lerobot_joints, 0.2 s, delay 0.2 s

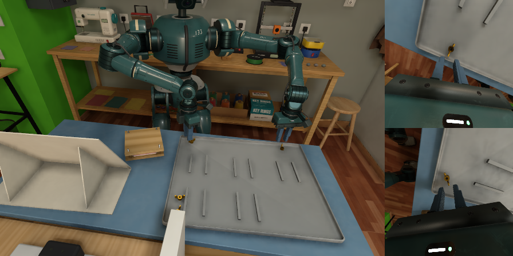R joints 95 19 -110 90 -86 72 -34, 469 -49 50, 2 0 -100, 97 25 2, 22. L joints 95 46 -114 72 -80 72 20, 550 339 47, 0 0 -100, -7 -100 0, 22. Torso joints 374. Base. Camera 1182 -192 620, -79 18 -59, 20 98 3
{"right_j1.pos": 95.2, "right_j2.pos": 18.6, "right_j3.pos": -109.7, "right_j4.pos": 90.5, "right_j5.pos": -86.1, "right_j6.pos": 71.9, "right_j7.pos": -34.1, "right_grip.pos": 20, "left_j1.pos": 95.3, "left_j2.pos": 45.5, "left_j3.pos": -113.7, "left_j4.pos": 72.0, "left_j5.pos": -80.1, "left_j6.pos": 72.5, "left_j7.pos": 19.9, "left_grip.pos": 20, "t1.pos": 373.9, "forward.pos": 0.0, "left.pos": 0.0, "turn_left.pos": 0.0}

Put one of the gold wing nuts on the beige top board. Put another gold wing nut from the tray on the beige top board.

{"right_j1.pos": 94.8, "right_j2.pos": 18.2, "right_j3.pos": -109.7, "right_j4.pos": 90.3, "right_j5.pos": -86.2, "right_j6.pos": 71.8, "right_j7.pos": -35.6, "right_grip.pos": 20, "left_j1.pos": 94.2, "left_j2.pos": 43.9, "left_j3.pos": -112.5, "left_j4.pos": 68.6, "left_j5.pos": -80.2, "left_j6.pos": 73.1, "left_j7.pos": 5.9, "left_grip.pos": 20, "t1.pos": 373.9, "forward.pos": -0.3, "left.pos": -0.2, "turn_left.pos": 0.0}
